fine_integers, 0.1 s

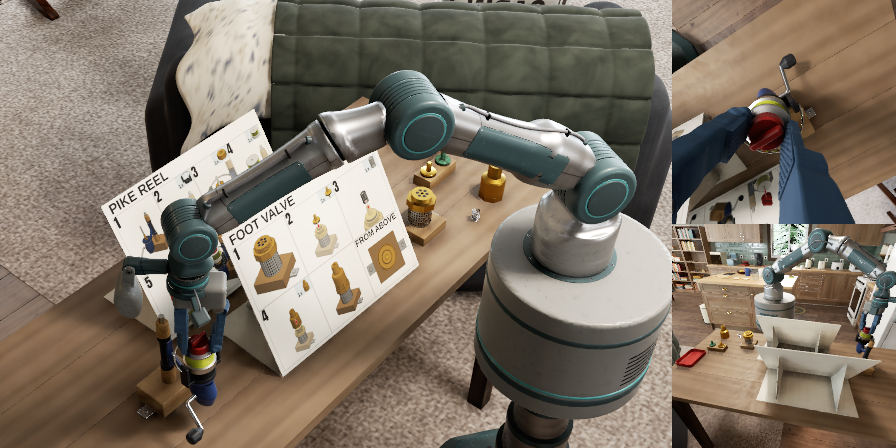R 345 655 203, 4 6 -100, 65 76 7, 35. Base. Camera -566 1268 1410, 52 -55 -66, -71 -71 3
34467,65462,20325,10796,29256,1107,3467,0,0,0

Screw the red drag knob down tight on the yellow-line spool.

34508,65501,20462,11915,28759,1198,2606,0,2,-2
